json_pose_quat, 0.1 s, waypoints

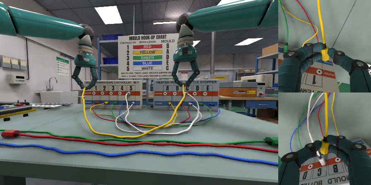R 594 -162 147, 8 -4 -100, 32 95 -1, 9, tips 0 -14 145, 12 12 146, -12 14 147. L 608 287 135, 6 6 -100, -29 96 4, 9, tips 0 14 145, 12 -11 146, -12 -12 147. Base. Camera 183 6 126, 100 6 -5, 6 -100 0
{"right": {"position": [0.594, -0.162, 0.147], "rotation": [0.040, 0.164, 0.986, -0.012], "gripper": 0.009, "thumb": [0.000, -0.014, 0.145], "index": [0.012, 0.012, 0.146], "middle": [-0.012, 0.014, 0.147]}, "left": {"position": [0.608, 0.287, 0.135], "rotation": [0.033, -0.145, 0.989, 0.024], "gripper": 0.009, "thumb": [0.000, 0.014, 0.145], "index": [0.012, -0.011, 0.146], "middle": [-0.012, -0.012, 0.147]}, "base": [0.000, 0.000, 0.000]}

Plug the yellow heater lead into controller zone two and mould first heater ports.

{"right": {"position": [0.614, -0.134, 0.143], "rotation": [0.045, 0.063, 0.997, -0.007], "gripper": 0.000, "thumb": [0.000, 0.003, 0.137], "index": [0.012, 0.000, 0.141], "middle": [-0.012, -0.001, 0.141]}, "left": {"position": [0.627, 0.272, 0.134], "rotation": [0.041, -0.041, 0.998, 0.014], "gripper": 0.000, "thumb": [0.000, -0.002, 0.137], "index": [0.012, 0.001, 0.141], "middle": [-0.012, 0.001, 0.141]}}
